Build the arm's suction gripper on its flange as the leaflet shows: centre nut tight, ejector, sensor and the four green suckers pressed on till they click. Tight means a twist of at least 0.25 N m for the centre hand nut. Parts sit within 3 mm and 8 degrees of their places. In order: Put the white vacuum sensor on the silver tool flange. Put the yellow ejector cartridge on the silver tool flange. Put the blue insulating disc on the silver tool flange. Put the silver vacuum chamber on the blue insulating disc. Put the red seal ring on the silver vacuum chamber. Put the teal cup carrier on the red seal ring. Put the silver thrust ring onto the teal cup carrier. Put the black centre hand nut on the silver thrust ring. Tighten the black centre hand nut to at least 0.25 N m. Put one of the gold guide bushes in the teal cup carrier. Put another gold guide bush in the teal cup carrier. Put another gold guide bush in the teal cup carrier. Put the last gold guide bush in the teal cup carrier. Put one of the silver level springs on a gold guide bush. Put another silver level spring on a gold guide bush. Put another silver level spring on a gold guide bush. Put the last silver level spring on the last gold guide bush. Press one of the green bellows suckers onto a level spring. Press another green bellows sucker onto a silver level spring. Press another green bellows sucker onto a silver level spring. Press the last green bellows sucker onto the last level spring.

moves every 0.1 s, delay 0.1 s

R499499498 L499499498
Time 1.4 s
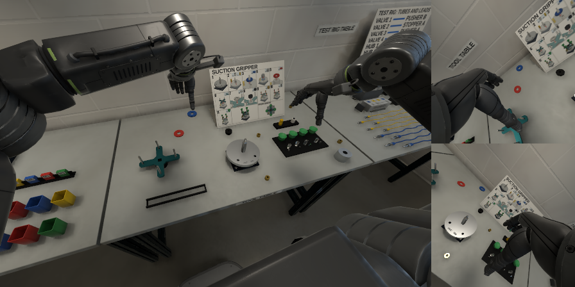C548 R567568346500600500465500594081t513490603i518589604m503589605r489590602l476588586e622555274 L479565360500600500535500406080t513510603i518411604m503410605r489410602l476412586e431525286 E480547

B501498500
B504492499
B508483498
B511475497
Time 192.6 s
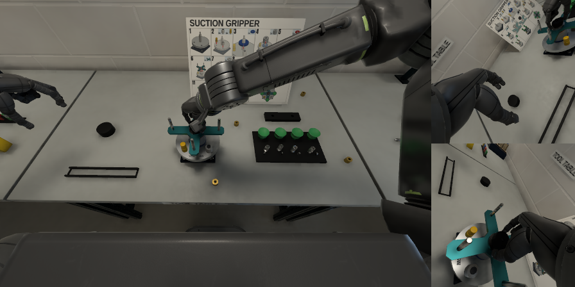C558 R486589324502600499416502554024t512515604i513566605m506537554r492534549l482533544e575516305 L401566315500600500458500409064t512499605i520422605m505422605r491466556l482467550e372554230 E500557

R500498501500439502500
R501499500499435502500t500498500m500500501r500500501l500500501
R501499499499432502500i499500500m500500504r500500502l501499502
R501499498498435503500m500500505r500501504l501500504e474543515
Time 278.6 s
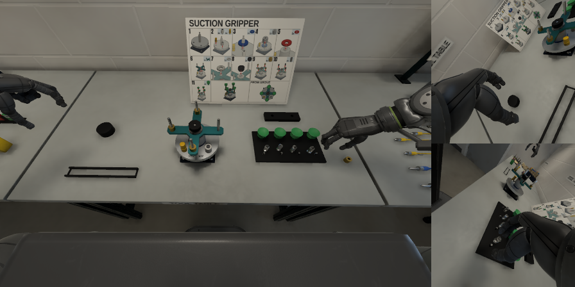C558 R597603314499600500402499520033t512517604i520562605m506562605r492534555l482532550e630549240 L401566315500600500458500409064t512499605i520422605m505422605r491466556l482467550e372554230 E500557

R558525494500505499500
R546523494500504499500
R529518496
R515513497
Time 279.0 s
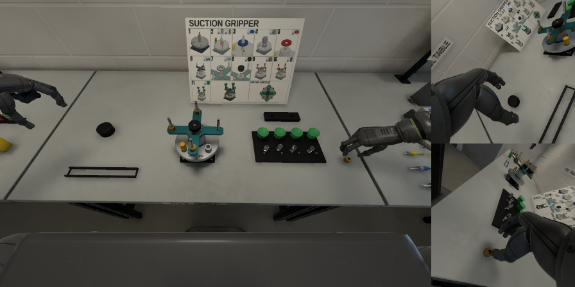C558 R613610312499600500403499525033t512517604i520562605m506562605r492534555l482532550e630549238 L401566315500600500458500409064t512499605i520422605m505422605r491466556l482467550e372554230 E500557

R505508498
R501505498
R500503499
R500501499
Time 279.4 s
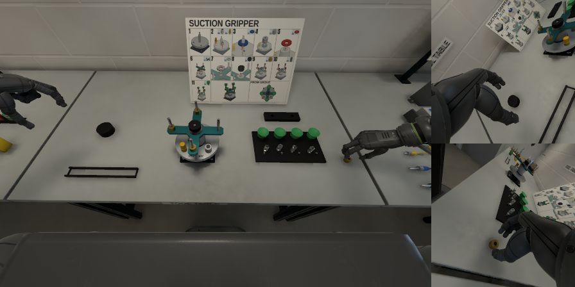C558 R614612312500600500403500525033t512517604i520562605m506562605r492534555l482532550e630549239 L401566315500600500458500409064t512499605i520422605m505422605r491466556l482467550e372554230 E500557

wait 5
R499499499
hold
hold
hold
R499506499
R499513499
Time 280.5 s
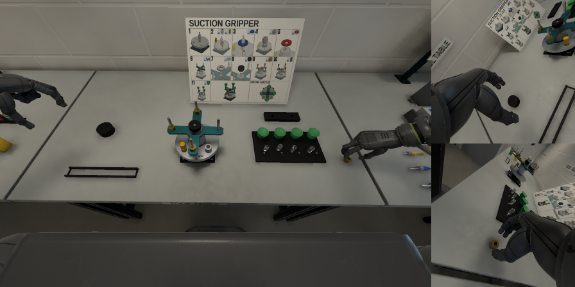C558 R614613312500600500403500525033t512517604i520562605m506562605r492534555l482532550e630549239 L401566315500600500458500409064t512499605i520422605m505422605r491466556l482467550e372554230 E500557

R499516499
R499515499500501500500
hold
R500505499
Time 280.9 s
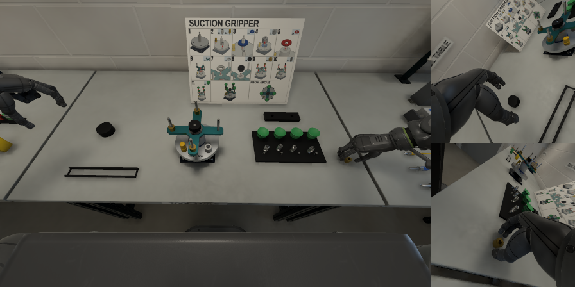C558 R614618312500600500403500526033t512517604i520562605m506562605r492534555l482532550e630549240 L401566315500600500458500409064t512499605i520422605m505422605r491466556l482467550e372554230 E500557

hold
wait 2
Rt500502500i500497500m500497500
Rt500504500i500495500m500495500
Rt500504500m500495500
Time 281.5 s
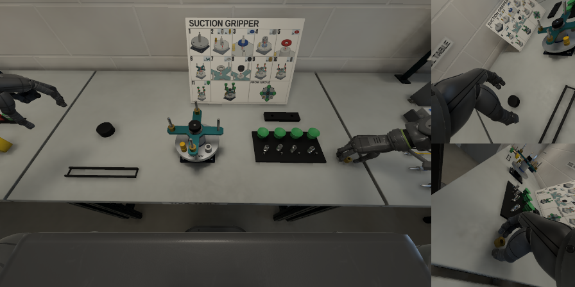C558 R614618312500600500403500526031t512517604i520561605m506561605r492534555l482532550e630549240 L401566315500600500458500409064t512499605i520422605m505422605r491466556l482467550e372554230 E500557

Rt500504500i500495500m500495500
Rt500504500i500495500m500495500
Ri500495500m500495500
Rt500504500i500495500m500495500
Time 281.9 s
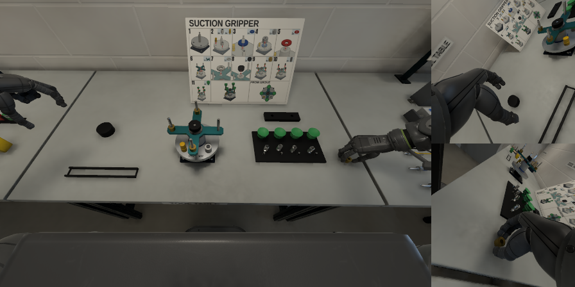C558 R614618312500600500404500526020t513522604i520554605m506554605r492534555l482532550e630549240 L401566315500600500458500409064t512499605i520422605m505422605r491466556l482467550e372554230 E500557

Rt500504500i500495500m500495500
Rt500504500i500495500m500494500
Rt500499500i499495500m500499499
Ri499494500
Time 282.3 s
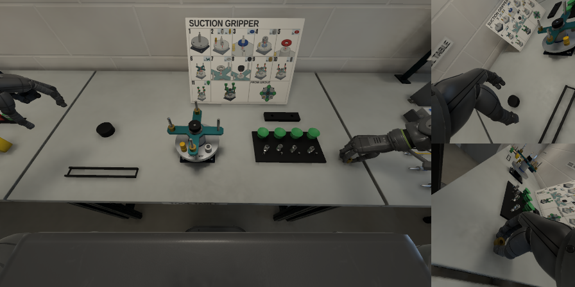C558 R614618312500600500403500526013t513524605i521549606m506550606r492534555l482532550e630549240 L401566315500600500458500409064t512499605i520422605m505422605r491466556l482467550e372554230 E500557

Rt500503500i499499500m500497499
R500499499t501510498i500498499m499495499r500500499l500501499
R500495499t501509498i500500499r500500497l501500498
R499491499t500509498i500498499
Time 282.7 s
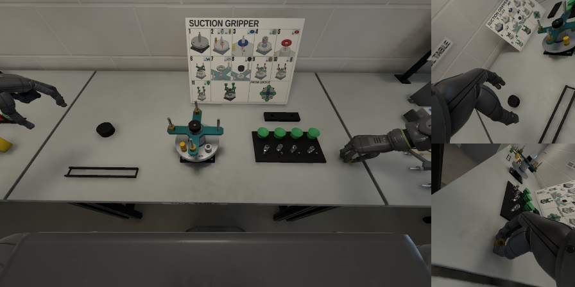C558 R614618312500600500404500526012t513524605i520547606m505550606r492534555l482533550e630549240 L401566315500600500458500409064t512499605i520422605m505422605r491466556l482467550e372554230 E500557

R493483499t500507498i499497499m500495498l501500498
R484476500m500494498r500500498l500500498
R468470503
R452469504r500501498l500501498
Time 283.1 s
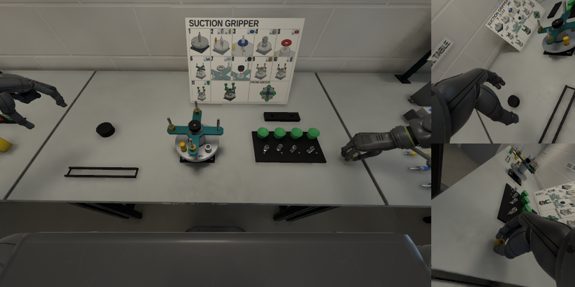C558 R611613312500600500404500526012t513524605i520547606m505549606r492534552l482533547e630549238 L401566315500600500458500409064t512499605i520422605m505422605r491466556l482467550e372554230 E500557

R440470506t499508498
R433472506t499509498
R430474506t500510498m500494497r500501498l500501499
R430475506t500509498
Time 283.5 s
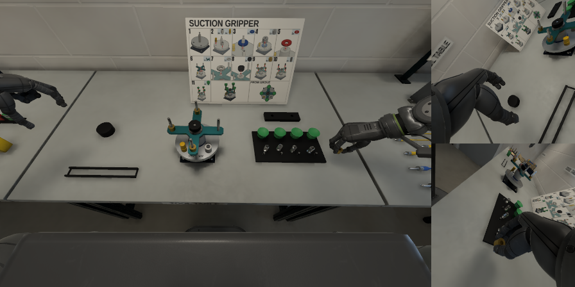C558 R592603315501600500404501526011t512524605i520547605m505549606r492534550l482534545e630548241 L401566315500600500458500409064t512499605i520422605m505422605r491466556l482467550e372554230 E500557

R429475506l500501499
R429475506
R429475506
R429475506e490494548 Le500500501
